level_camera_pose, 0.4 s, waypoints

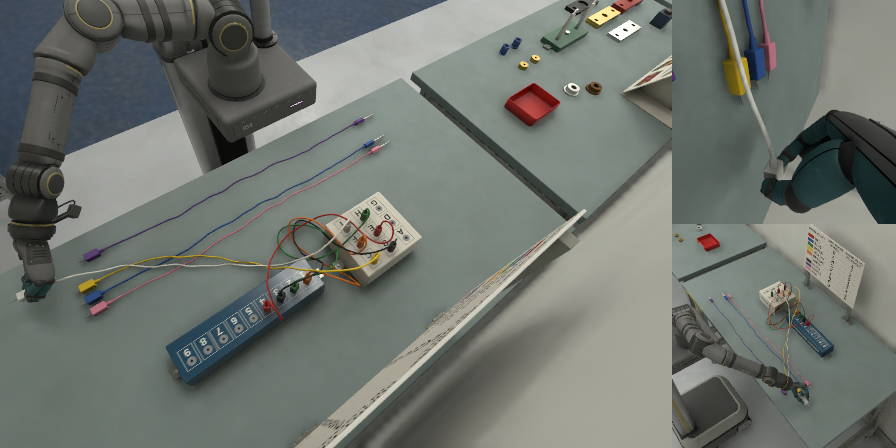R -515 698 207, -58 71 -41, 59 1 -81, 6, tips 13 27 104, 13 53 104, 5 38 53. Base. Camera 747, 8 87 48, 100 -10 0
R371674302442571459559501419006t500500500i500500500m500500500 B500500500

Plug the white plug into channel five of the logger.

R372674302443571459559501419000t501508498i501492499
